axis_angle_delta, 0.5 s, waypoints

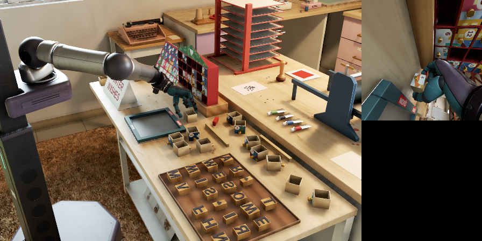R 555 -306 26, -25 -70 -67, 94 -34 0, 38, tips 15 10 125, 15 82 126, 6 44 74, -10 40 66, -21 39 60. Base. Camera -401 -1379 788, 57 67 -49, 75 -66 -3

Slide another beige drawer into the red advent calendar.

position: 0.0 0.0 0.0; gripper: 2.7; thumb: 0.0 0.7 0.0; index: 0.0 -0.9 0.0; middle: 0.0 0.0 0.1; little: 0.0 0.0 0.0
base: 0.0 0.0 0.0
